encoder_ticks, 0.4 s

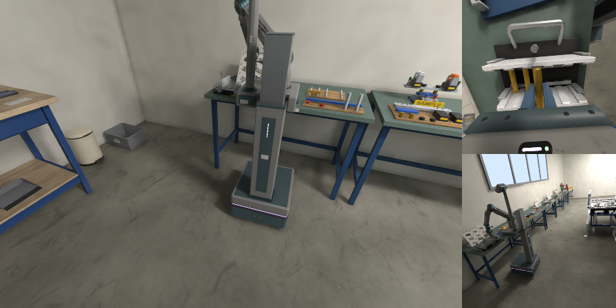R joints -76 43 -47 124 56 37 83, 386 248 111, 0 0 -100, -100 8 0, 15. Torso joints 610. Base. Camera -1295 -133 569, 78 26 -57, 31 -95 0
1185,2540,1512,3461,2685,2473,2989,15,610,0,0,2048

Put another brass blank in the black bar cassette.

1224,2570,1562,3460,2734,2437,2947,0,610,0,0,2048
